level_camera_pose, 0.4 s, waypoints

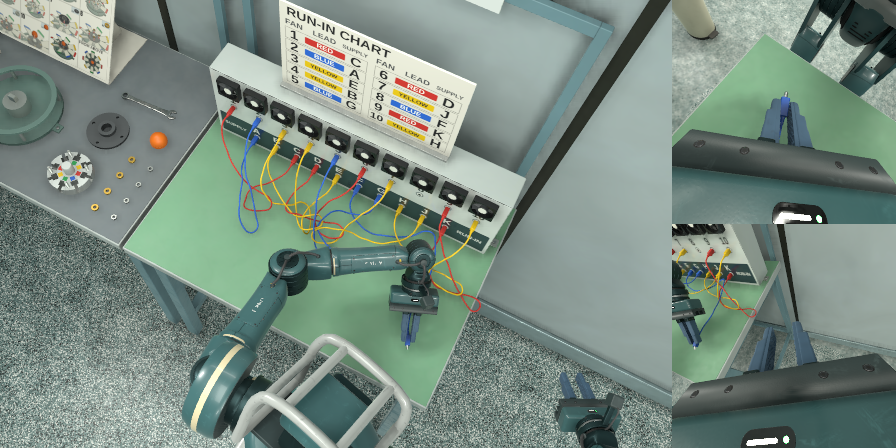R 556 1384 301, 0 53 85, 100 0 -1, 24. L 240 1545 437, -6 71 -70, -100 0 8, 11. Base. Camera 1593, 4 90 43, 100 -4 0
R639846325500553585600500499024 L560886359494571430400500508011 B500500500

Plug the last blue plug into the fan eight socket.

L560880367523571433406500467000
